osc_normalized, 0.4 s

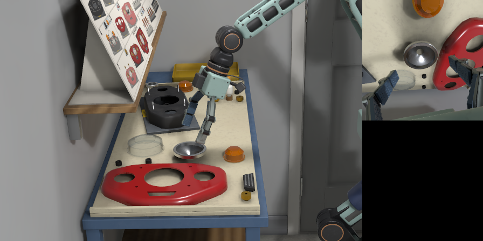R 618 160 95, 38 14 -91, -34 94 0, 120. Base. Camera 524 1719 809, 7 -91 -40, -100 -6 -5

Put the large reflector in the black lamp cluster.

[0.069, 0.015, -0.200, -0.004, -0.015, 0.000, -0.74, 0.000, 0.000, 0.000]
